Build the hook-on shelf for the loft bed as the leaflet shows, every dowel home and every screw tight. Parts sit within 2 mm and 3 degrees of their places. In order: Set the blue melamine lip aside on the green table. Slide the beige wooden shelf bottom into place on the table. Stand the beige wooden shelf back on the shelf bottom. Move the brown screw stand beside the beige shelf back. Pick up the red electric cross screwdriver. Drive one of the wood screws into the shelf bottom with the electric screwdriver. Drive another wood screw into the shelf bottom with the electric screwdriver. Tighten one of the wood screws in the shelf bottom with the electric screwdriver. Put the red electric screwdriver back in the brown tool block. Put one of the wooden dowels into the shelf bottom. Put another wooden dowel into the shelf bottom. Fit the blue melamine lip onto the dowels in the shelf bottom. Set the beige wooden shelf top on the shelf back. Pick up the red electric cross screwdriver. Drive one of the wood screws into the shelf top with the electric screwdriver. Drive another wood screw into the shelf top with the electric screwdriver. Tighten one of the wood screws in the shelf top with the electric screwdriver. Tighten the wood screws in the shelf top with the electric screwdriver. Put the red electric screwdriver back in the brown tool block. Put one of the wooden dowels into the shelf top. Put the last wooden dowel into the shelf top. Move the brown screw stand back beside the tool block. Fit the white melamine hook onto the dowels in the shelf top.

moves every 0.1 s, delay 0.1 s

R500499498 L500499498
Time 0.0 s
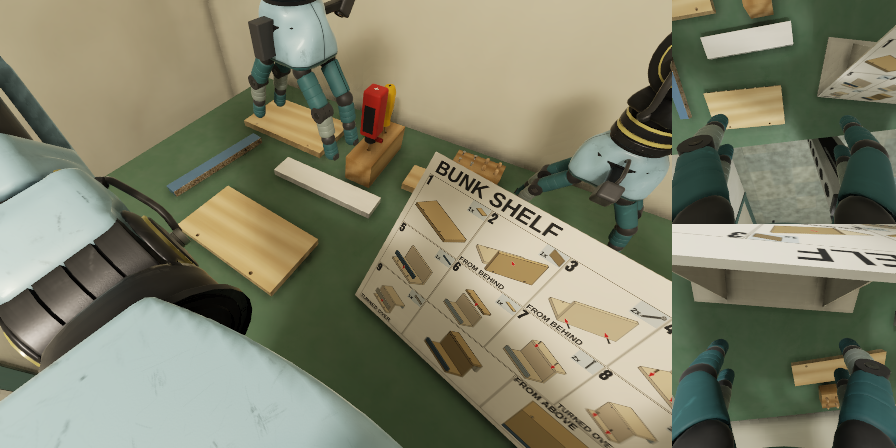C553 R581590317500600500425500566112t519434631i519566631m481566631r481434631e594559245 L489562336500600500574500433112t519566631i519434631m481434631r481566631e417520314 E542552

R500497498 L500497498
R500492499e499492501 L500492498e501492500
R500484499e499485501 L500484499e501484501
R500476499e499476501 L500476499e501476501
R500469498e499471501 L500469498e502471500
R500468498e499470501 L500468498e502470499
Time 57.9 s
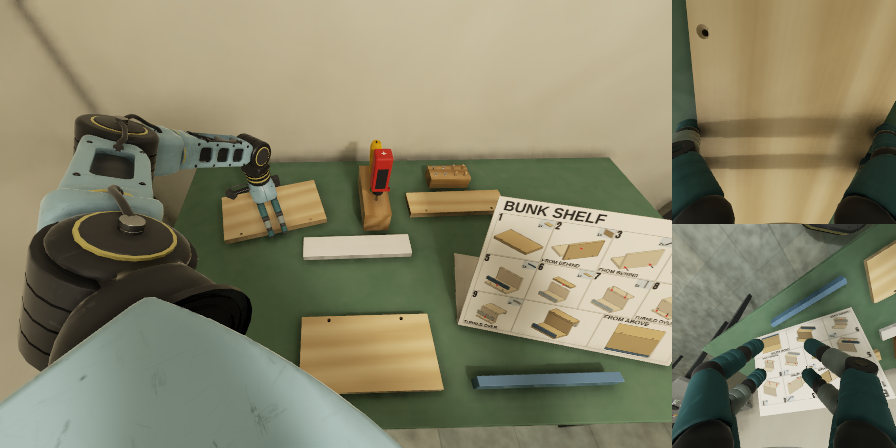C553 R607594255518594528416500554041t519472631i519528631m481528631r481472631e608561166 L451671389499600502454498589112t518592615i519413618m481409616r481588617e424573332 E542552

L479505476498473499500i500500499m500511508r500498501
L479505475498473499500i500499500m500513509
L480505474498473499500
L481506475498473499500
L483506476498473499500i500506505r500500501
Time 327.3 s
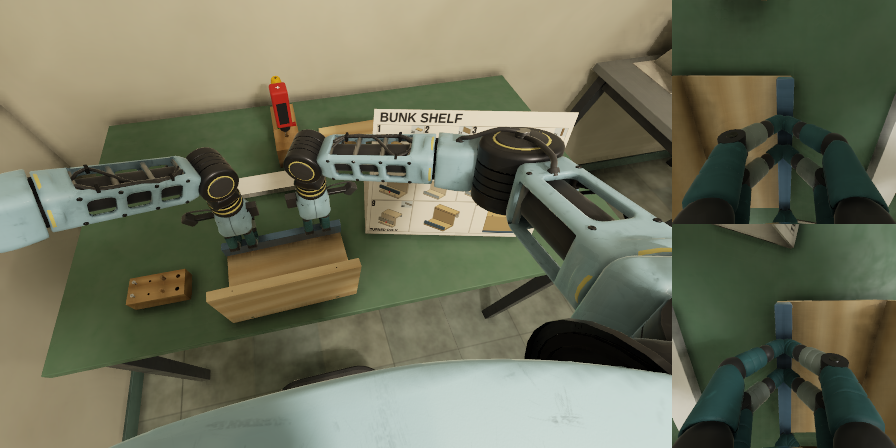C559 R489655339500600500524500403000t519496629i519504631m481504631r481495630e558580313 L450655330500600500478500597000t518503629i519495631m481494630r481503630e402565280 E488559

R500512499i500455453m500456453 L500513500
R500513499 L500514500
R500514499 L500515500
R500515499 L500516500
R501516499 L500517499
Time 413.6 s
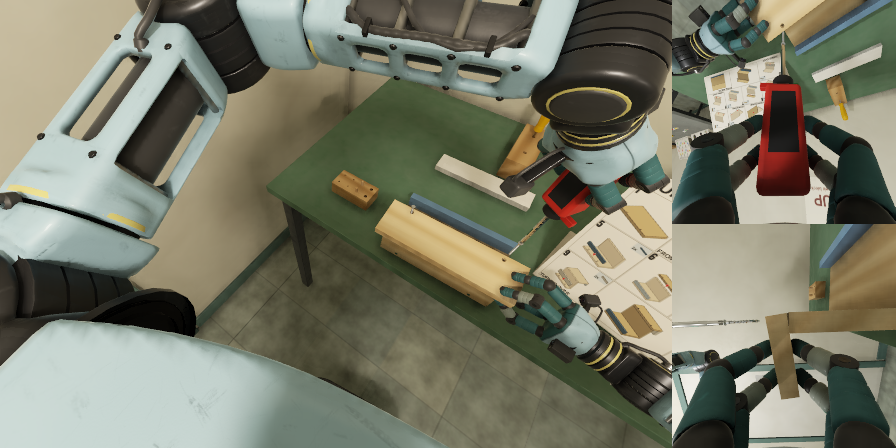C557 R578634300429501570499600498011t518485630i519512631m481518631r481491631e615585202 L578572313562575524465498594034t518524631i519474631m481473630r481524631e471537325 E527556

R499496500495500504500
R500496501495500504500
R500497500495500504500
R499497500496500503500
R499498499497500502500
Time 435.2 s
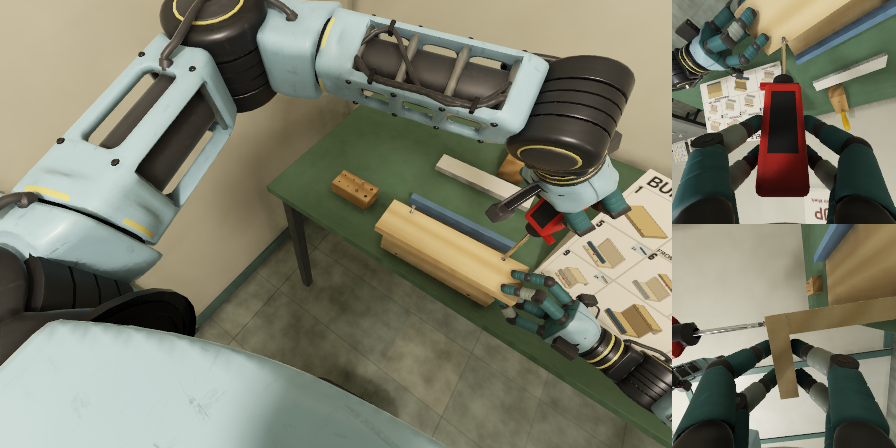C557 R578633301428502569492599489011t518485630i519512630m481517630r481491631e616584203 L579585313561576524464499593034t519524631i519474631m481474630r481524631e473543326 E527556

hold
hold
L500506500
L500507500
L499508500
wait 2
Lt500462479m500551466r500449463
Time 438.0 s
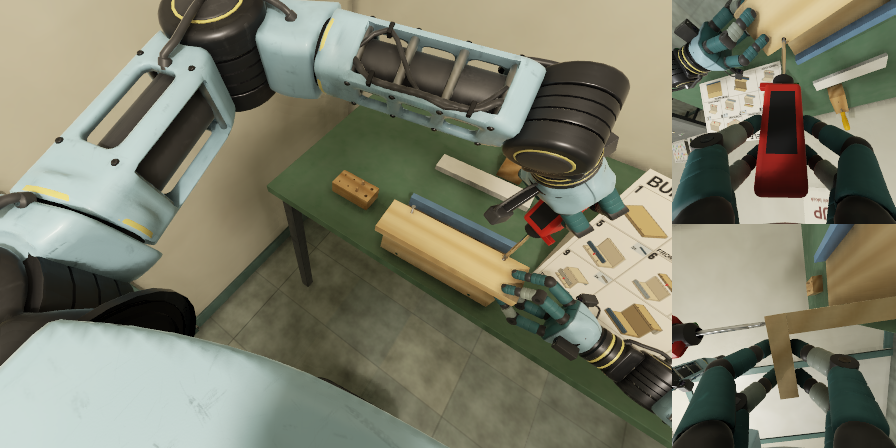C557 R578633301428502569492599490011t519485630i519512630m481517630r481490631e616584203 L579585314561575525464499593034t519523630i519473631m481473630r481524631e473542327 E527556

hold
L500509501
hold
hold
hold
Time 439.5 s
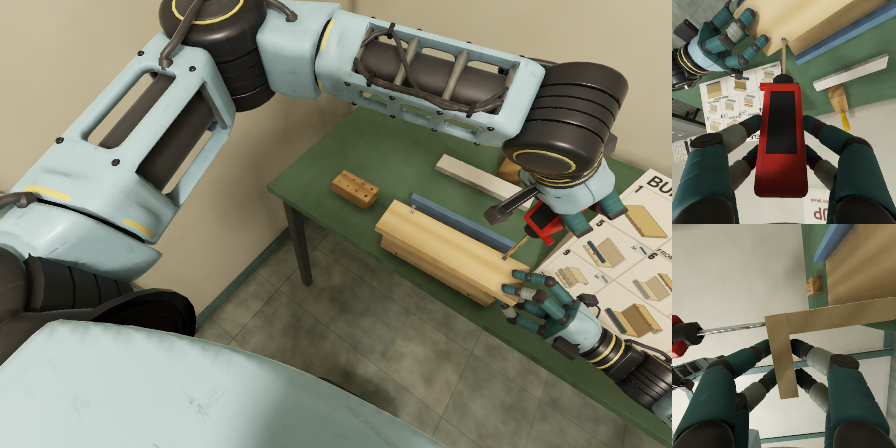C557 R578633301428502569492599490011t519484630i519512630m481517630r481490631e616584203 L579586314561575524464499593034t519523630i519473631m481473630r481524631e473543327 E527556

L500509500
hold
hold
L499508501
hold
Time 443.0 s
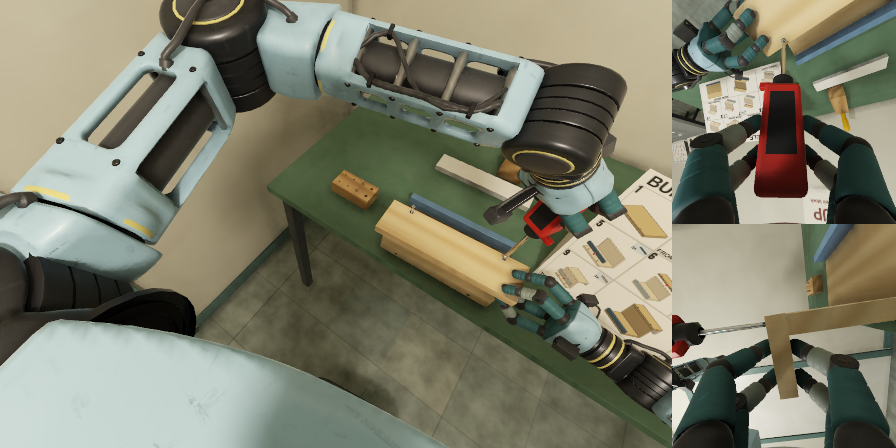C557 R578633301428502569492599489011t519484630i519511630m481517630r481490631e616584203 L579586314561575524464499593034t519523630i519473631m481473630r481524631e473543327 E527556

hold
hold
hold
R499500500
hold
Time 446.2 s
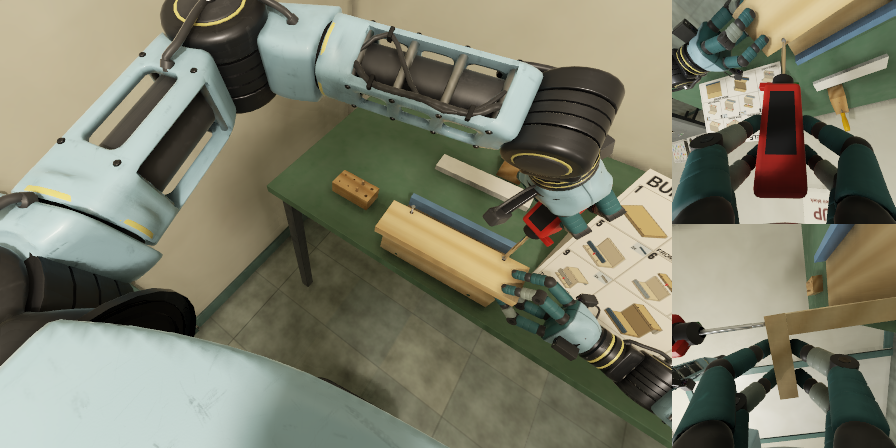C557 R578633301428502569492599490011t519484630i519511630m481517630r481490631e616584203 L579587314561575525464499593034t519523630i519472631m481473630r481524631e473543327 E527556

hold
hold
L499510501
hold
hold
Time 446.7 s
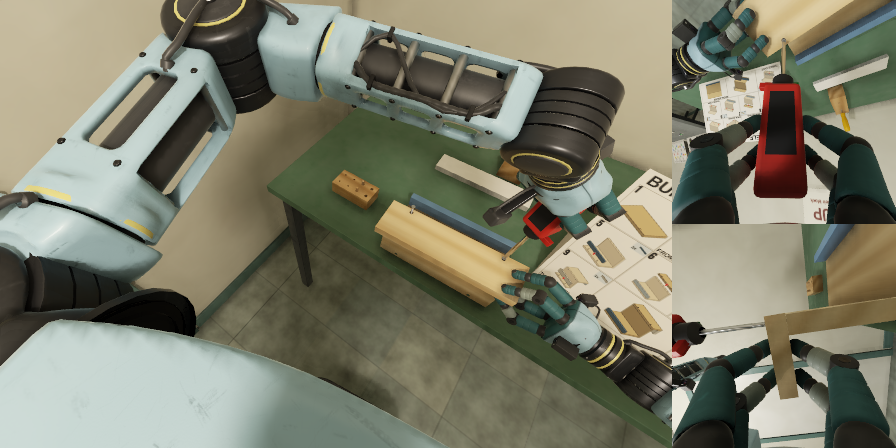C557 R578633301428502569492599490011t519484630i519511630m481517630r481490631e616584203 L579587314561575525464499593034t519523630i519472631m481473630r481524631e473543327 E527556

hold
L500510500
hold
Ri500454453m499453460
hold
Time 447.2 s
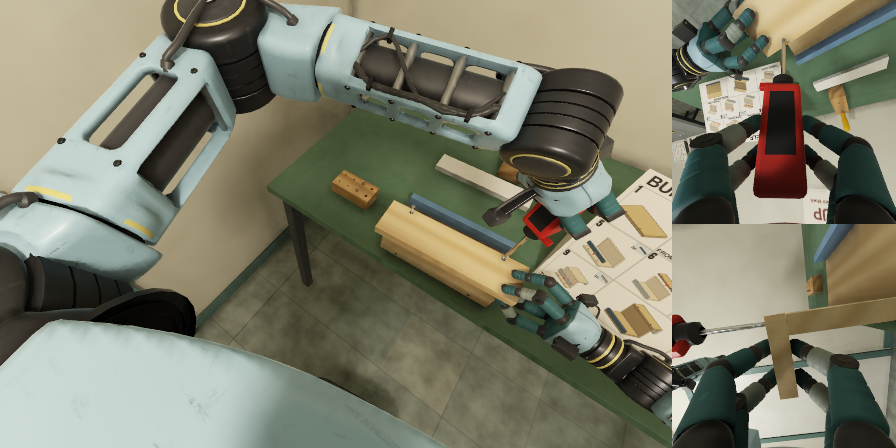C557 R578633301428502569492599490011t519484630i519511630m481517630r481490631e616584203 L579587314561575525464499593034t519523630i519472631m481473630r481523630e473543327 E527556

hold
L500510501
hold
L499510501
L499511501
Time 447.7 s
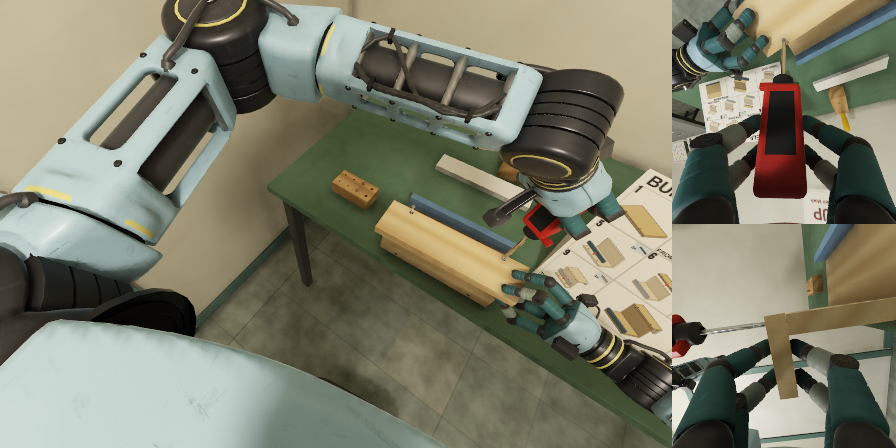C557 R578633301428502569492599490011t519484630i519511630m481517630r481490631e616584203 L579587314561575525464499593034t519523630i519472631m481473630r481523630e474543327 E527556

hold
hold
hold
hold
hold
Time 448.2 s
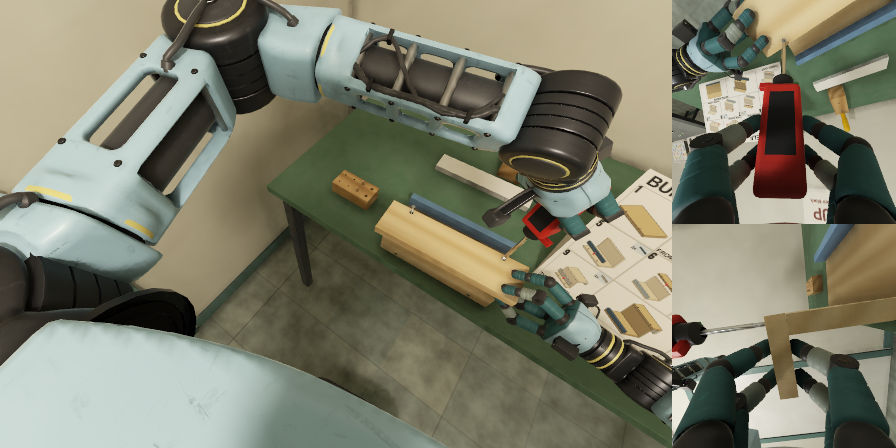C557 R578633301428502569492599490011t519484630i519511630m481517630r481490631e617584203 L579587314561575525464499593034t519523630i519472631m481473630r481523630e474543327 E527556

L500511501
hold
hold
hold
hold
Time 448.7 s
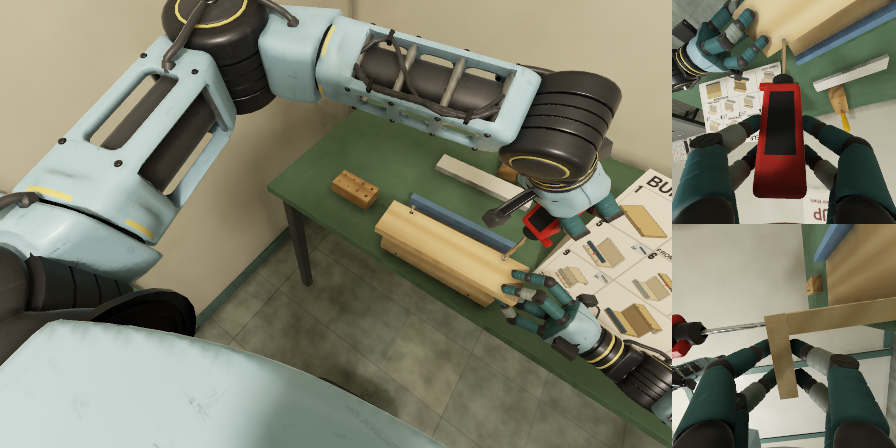C557 R578633301428502569492599490011t519484630i519511630m481517630r481490631e617584203 L579587314561575525464499593034t519523630i519472631m481473630r481523630e474543327 E527556

hold
hold
hold
hold
L500511501
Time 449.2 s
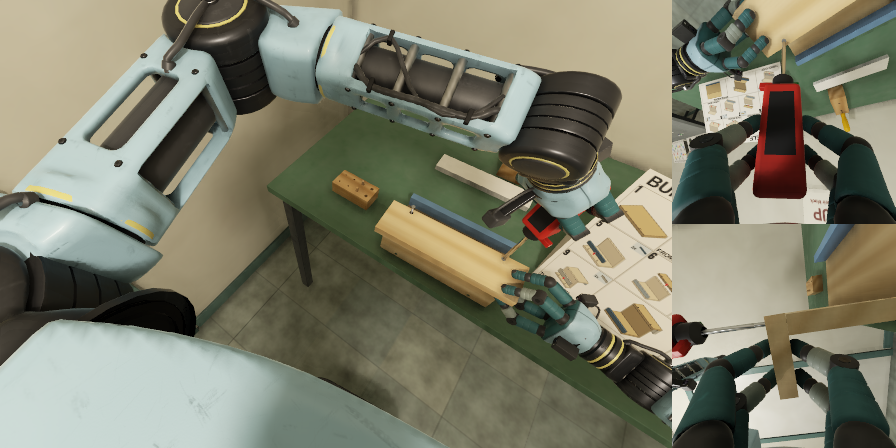C557 R578633301428502569492599490011t519484630i519511630m481517630r481490631e617584203 L579587314561575525463499593034t519523630i519472631m481473630r481523630e474543327 E527556

hold
hold
hold
hold
hold
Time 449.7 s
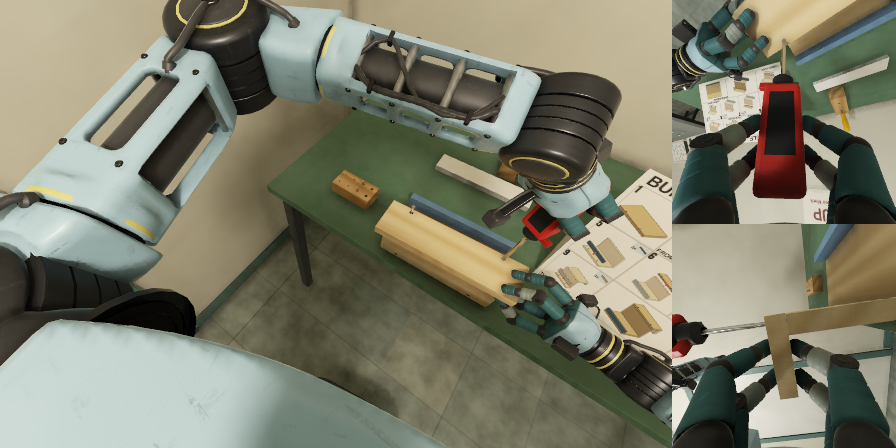C557 R578633301428502569492599490011t519484630i519511630m481517630r481490631e617584203 L579587314561575525463499593034t519522630i519472631m481473630r481523630e474544327 E527556

hold
Rt500531483i500454454m500454461r500546452
hold
hold
hold
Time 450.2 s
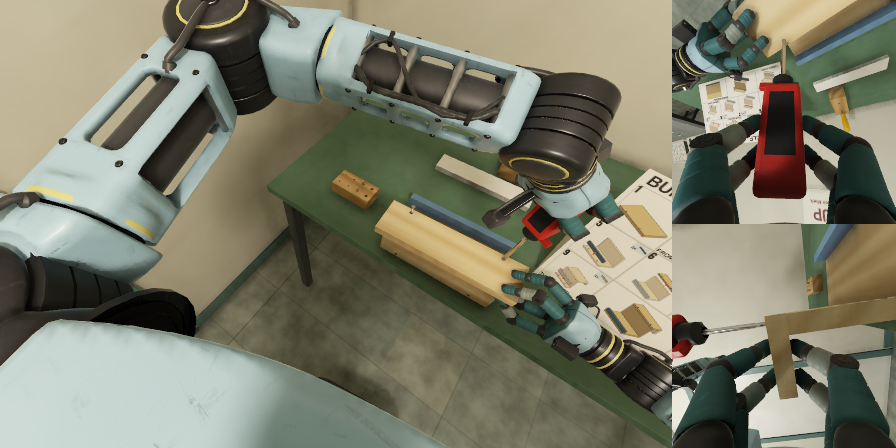C557 R578633301428502569492599489011t519484630i519511630m481517630r481490631e617584203 L579588314561575525463499593034t519522630i519472631m481473630r481523630e474544327 E527556

hold
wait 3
L499509501
hold
hold
L500509502
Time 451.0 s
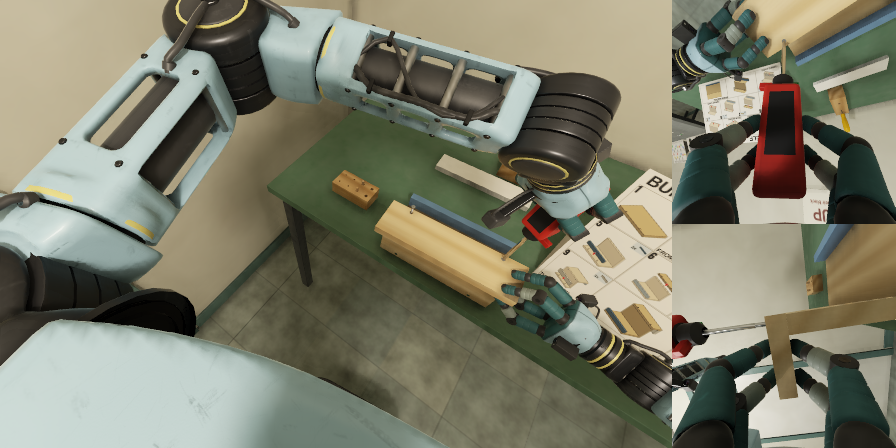C557 R578633301428502569492599489011t518484630i519511630m481517630r481490631e617584203 L579588314561575525463499593034t519522630i519472631m481473630r481523630e474544327 E527556

hold
hold
hold
L500509501
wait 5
L499510501
hold
hold
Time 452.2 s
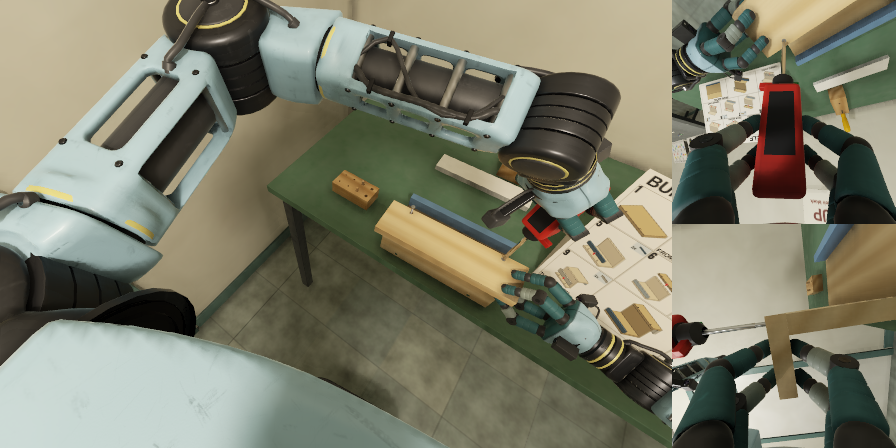C557 R578633301428502569492599489011t518484630i519511630m481517630r481490631e617584203 L579588314561575525464499593034t519522630i519472631m481473630r481523630e474544327 E527556

hold
L500511502
hold
hold
L500511501500502501500
hold
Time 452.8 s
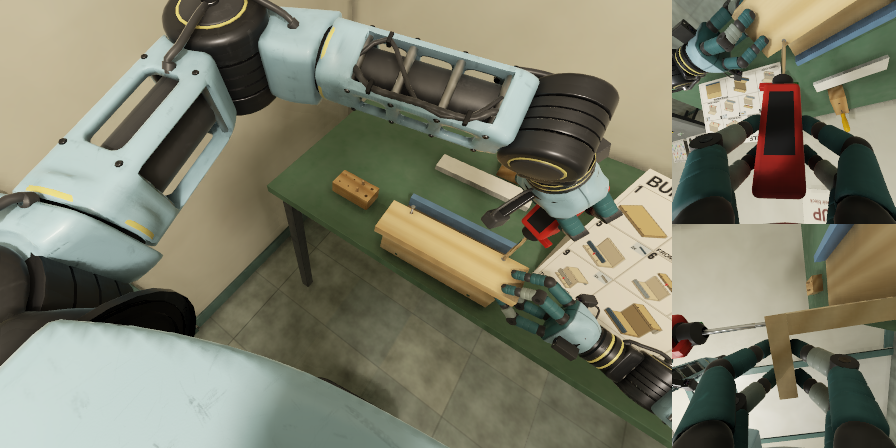C557 R578633301428502569492599489011t518484630i519511630m481517630r481490631e617584203 L579588314561575525463499593034t519522629i519472631m481473630r481523630e474544327 E527556

hold
hold
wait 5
R500500501500501500500
hold
R499500501499502500500
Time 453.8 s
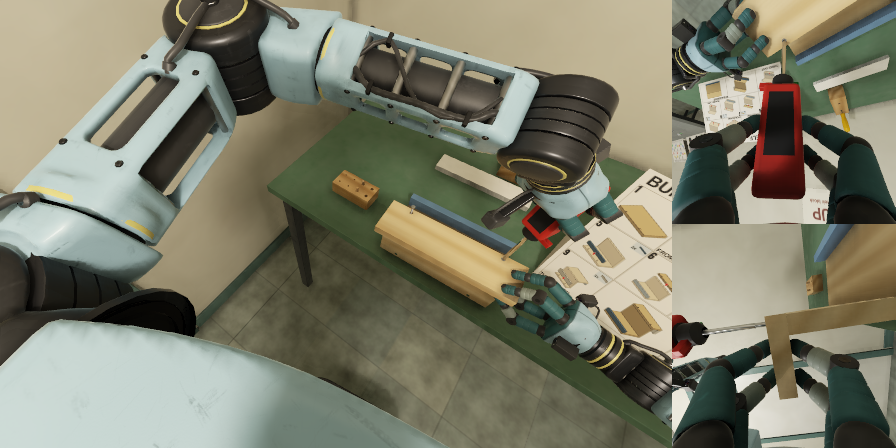C557 R578633301428502569492599489011t518484630i519511630m481517630r481490631e617584203 L579588314562575525463500593034t519522629i519472631m481472630r481523630e474544327 E527556

R498500501499502500500
R498501501500503500500
R498501501
hold
R498501501
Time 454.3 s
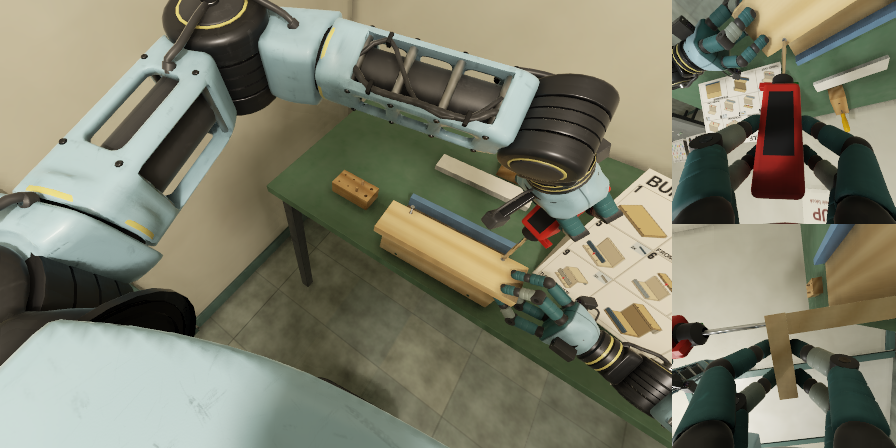C557 R577633301430501571491599490011t518484630i519511630m481517630r481490631e616584202 L579588314561575525463500593034t519522629i519471631m481472630r481523630e473544327 E527556

hold
hold
Rt500517493i500471482m500472486r500530481
Rt500501500i500501500m500501500r500501500
Rt500498500i500502500m500502500r500498500
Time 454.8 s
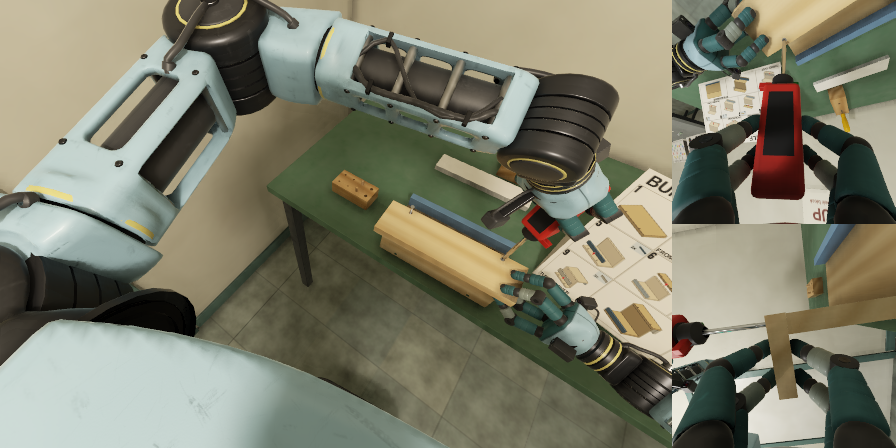C557 R577633301430501571491599490012t518484631i519512630m481517630r481489631e616584202 L579588314561575525463500593034t519522629i519471631m481472631r481523630e473544327 E527556

R498500501499501500500t500496500i500504500m500504500r500496500
Rt500490500i500513500m500510500r500485500
Rt500483500i500520500m500517500r500478499
Rt500489500i500515500m500511501r500483500
Rt500495500m500505501r500492500
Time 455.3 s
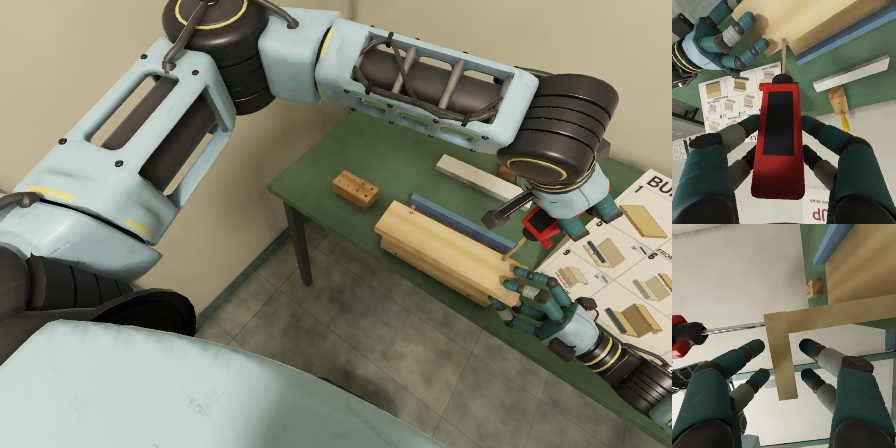C557 R577633301430502572491599489041t518469631i519527631m481530631r481472631e616584202 L579588314562575525463500593034t519522629i519471631m481472631r481523630e473544327 E527556

hold
Rt500501500
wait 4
R501500499 L499510501
R505500495 L499509501
R511500489 L498507501
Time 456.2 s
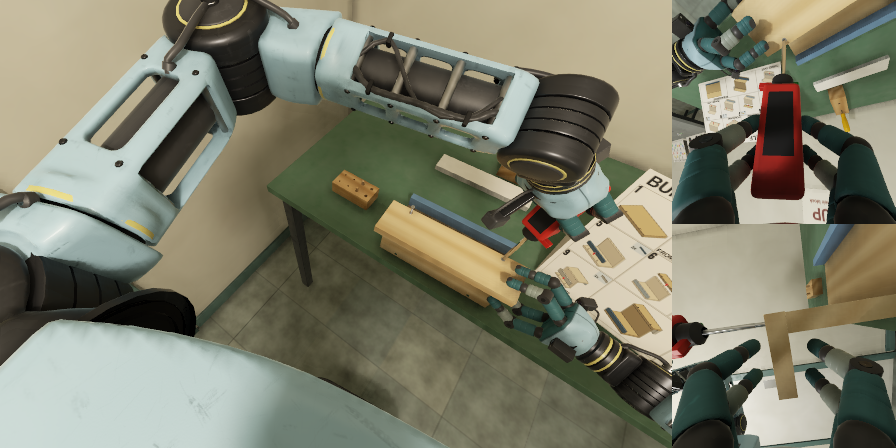C557 R577633300430502572491599489048t518468631i519532631m481532631r481468631e616584201 L579588314562575525463500593034t519522629i519471631m481472631r481523630e473544327 E527556

R517500484 L498505500
R520498483498499502500t500499500i500501500m500501500r500499500 L498503499
R520494485494498506500 L498501499
R517490491489496510500t500497500i500503500m500503500r500497500 L497500499
R513487497485495514500 L497499499
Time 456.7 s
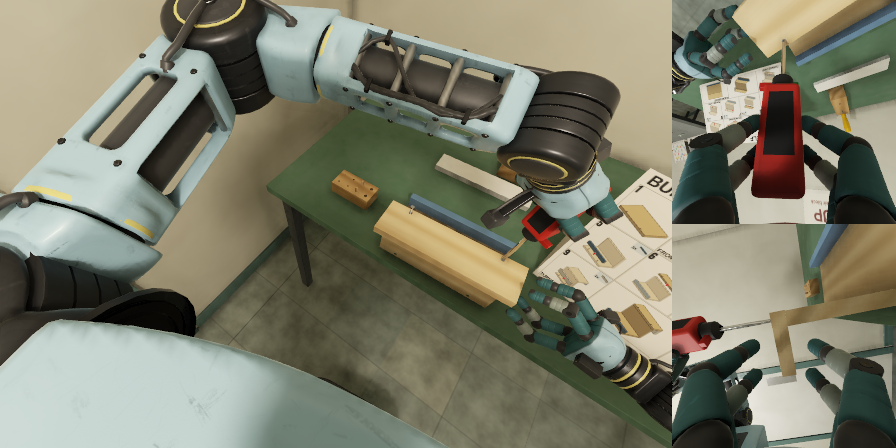C557 R584632294430502571488598485049t518467631i519532631m481533631r481467631e617580198 L578587313561575524464499593034t519522629i519471631m481472631r481523630e472543327 E527556

R510485502483495515500t500497500i500504500m500503500r500497500 L497496499
R508484504483495516500 L497494499
R507483505483495515500t500497500i500503500m500503500r500497500 L498491499500503500500
R507484505483494515500 L498489499500508500500
R506484505482494515500t500497500i500503500m500504500r500496500 L499490499500513499500
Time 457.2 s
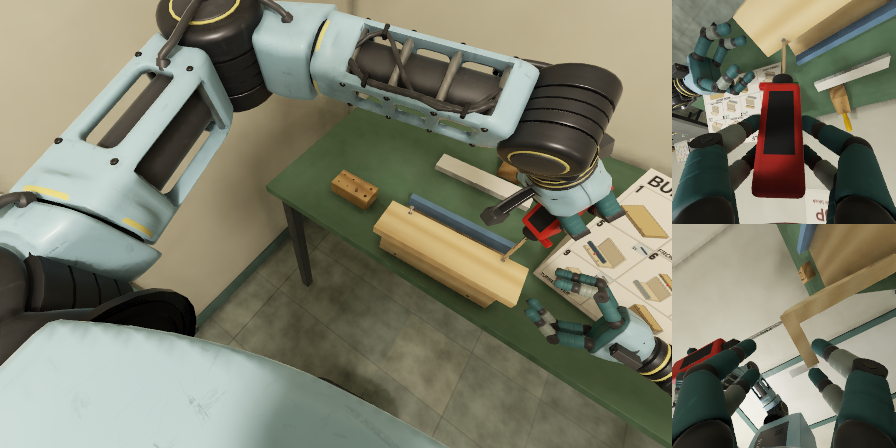C557 R589626294424502565469587461057t518463631i519537631m481536631r481464631e618577198 L578586313562576523466499594034t519522629i519471631m481472631r481523630e471543326 E527556

R506485506482494515500 L499493499500518499500
R505485507481495514500t500497500i500504500m500504500r500496500 L499496499500521499500
R504485507481495514500 L499498499499522499500
R503485507481495514500t500497500i500503500m500503500r500497500 L498499500499522499500e491511504
R503485507481495514500e502497515 L497499501499522498500
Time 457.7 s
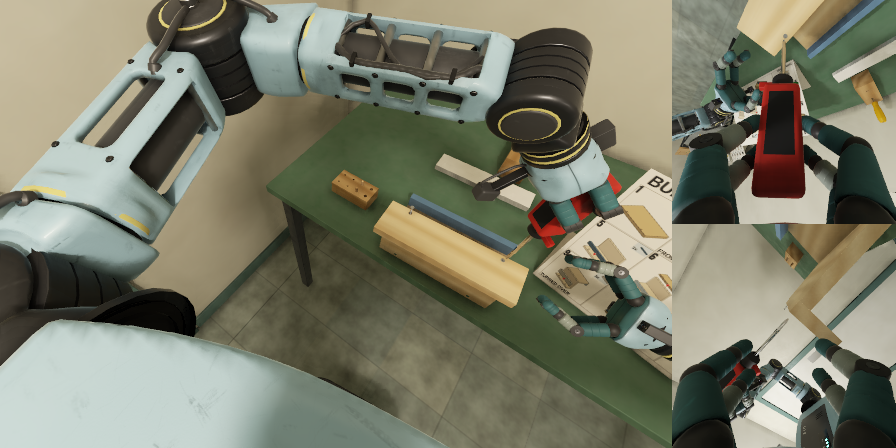C557 R591620297419502558457565437065t518460631i519541631m481541631r481459631e619576202 L578584312566575505492500600034t519522629i519471631m481472631r481523630e468545328 E527556

R502484508481495513500t500497500i500503500m500503500r500497500 L496498501499523498500
R501484509481494512500 L496499502499523498500
R500484509480494512500t500497500i500504500m500504500r500497500 L496499502499523499500
R500484510480494512500 L497499501500523499500
R499484510480495512500t500497500i500504500m500504500r500496500 L497499500500521498500
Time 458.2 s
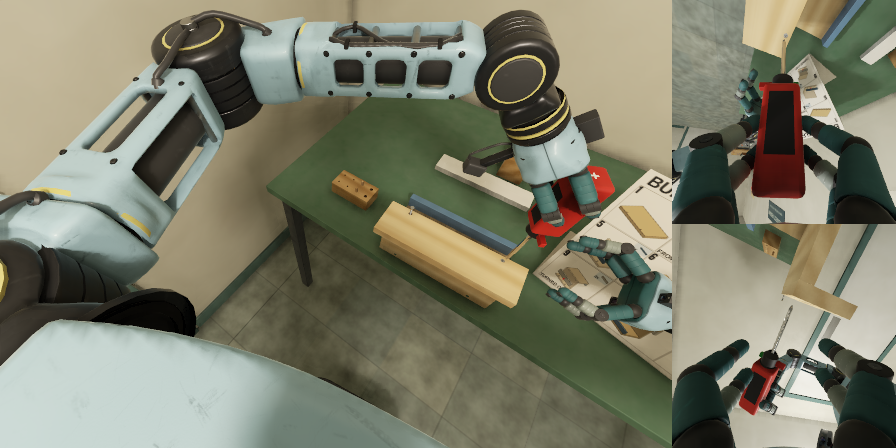C557 R593614300414502551453535419072t518456631i519544631m481544631r481456631e619575208 L578584312565574482525502597034t519522629i519471631m481472631r481523630e465551329 E527556

R499484510480495511500r500497500 L497499499499518498500
R498486509482495510500t500497500r500497500 L497499500499512498500
R499488508484495509500 L497499500500507499500
R498491506489497507500
hold
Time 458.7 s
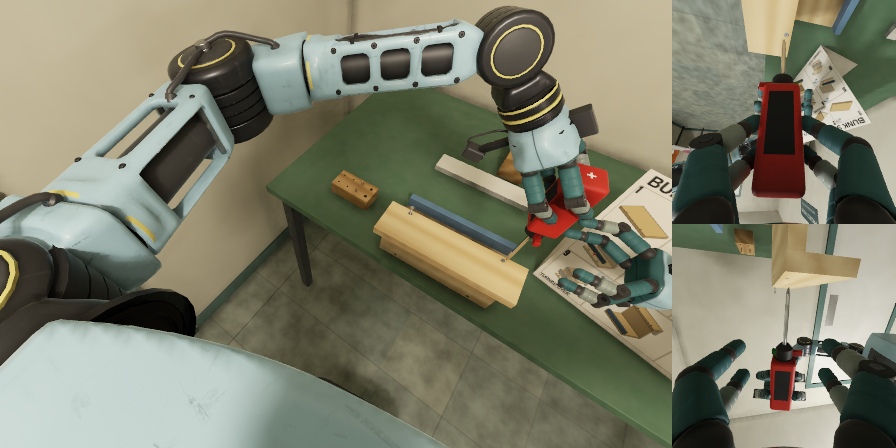C557 R593608304410500544456505410079t518452631i519547631m481547631r481452631e619574213 L577584312561573468545502589034t519522629i519471631m481472631r481523630e467556329 E527556

R498497500
hold
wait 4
R498499499
R497499498
hold
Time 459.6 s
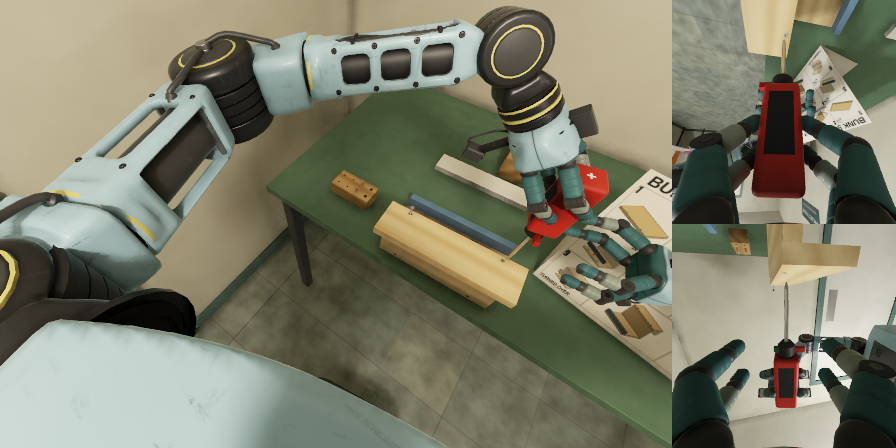C557 R593607304410500543457501410079t518452631i519547631m481547631r481452631e619574215 L577584312561573468545501589034t519522629i519471631m481472631r481523630e467556329 E527556

hold
hold
hold
R493499501
R487499503
R479499506
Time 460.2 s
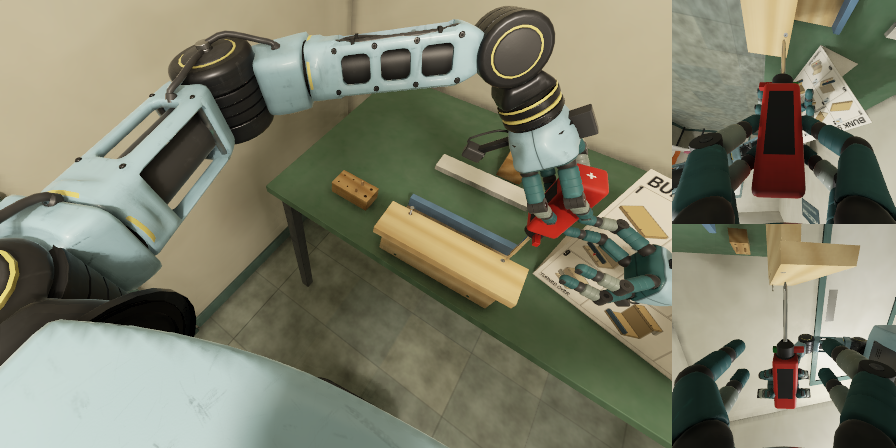C557 R591607304410500543457501410079t518452631i519547631m481547631r481452631e619574214 L577584312561573468545501589034t519522629i519471631m481472631r481523630e467556329 E527556

R474500508
R471500509
R470500509
R473499508
R479499506e500499507
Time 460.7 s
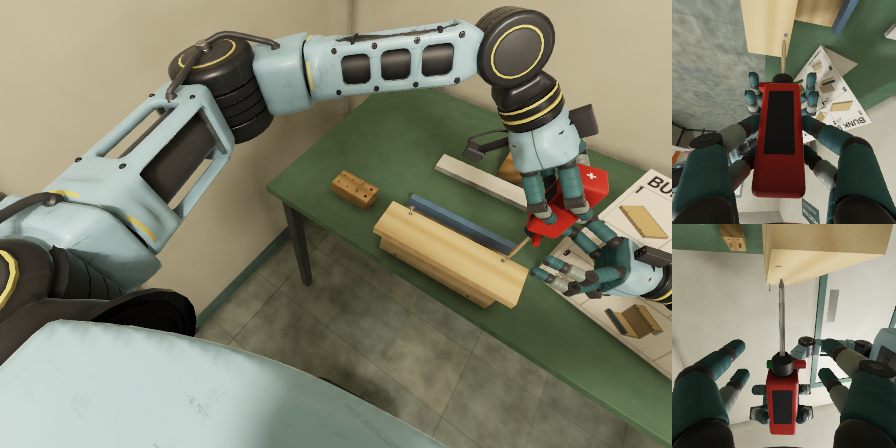C557 R581607308410500543457501410079t518452631i519547631m481547631r481452631e619575215 L577584312561573468545501589034t519522629i519471631m481472631r481523630e467556329 E527556

R487499505
R494499504
R499499505
R502499506
R502499507
